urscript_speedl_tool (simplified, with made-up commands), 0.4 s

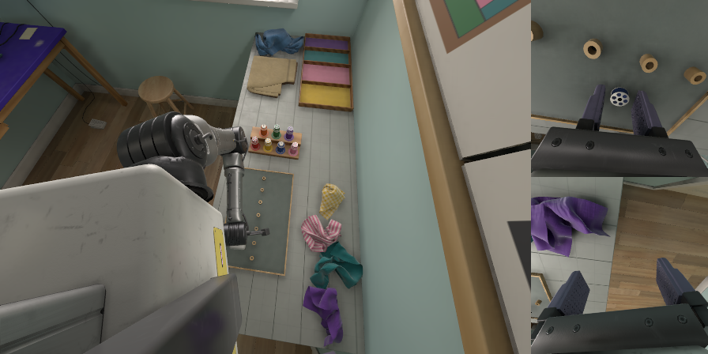R 194 666 -345, 0 100 0, 20 0 -98, 94. L -98 784 39, 0 100 0, -6 0 -100, 39. Head 79 69. Camera 815, 0 93 36, 100 0 0

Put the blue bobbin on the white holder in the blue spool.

right: speedl(in_tool([0.000, 0.000, 0.000, 0.00, 0.00, 0.00]), a=5)
right: rq_move(0)
left: speedl(in_tool([0.001, -0.001, 0.017, 0.00, 0.00, 0.00]), a=5)
left: rq_move(212)
set_head([0.00, 0.00])
